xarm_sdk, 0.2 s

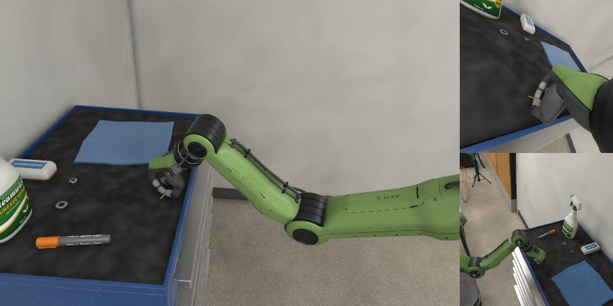R 646 -367 956, -1 -2 -100, 83 -56 1, 0, tips 18 37 105, 20 51 107, 6 44 64, -10 42 57. Camera 501 216 1451, 0 -85 -53, -100 -4 6
arm.set_servo_cartesian([645.8, -367.0, 955.7, 179.6, 1.2, 55.7])
arm.set_gripper_position(0)
arm.move_thumb(17.5, 36.9, 105.4)
arm.move_index(19.8, 50.6, 107.3)
arm.move_middle(6.4, 44.2, 64.3)
arm.move_ring(-10.3, 42.2, 56.9)

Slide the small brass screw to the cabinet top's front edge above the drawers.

arm.set_servo_cartesian([644.7, -367.4, 954.5, 179.9, 1.3, 55.8])
arm.set_gripper_position(3)
arm.move_thumb(17.7, 38.7, 104.9)
arm.move_index(19.8, 49.1, 106.8)
arm.move_middle(6.4, 44.3, 64.2)
arm.move_ring(-10.3, 41.9, 57.5)
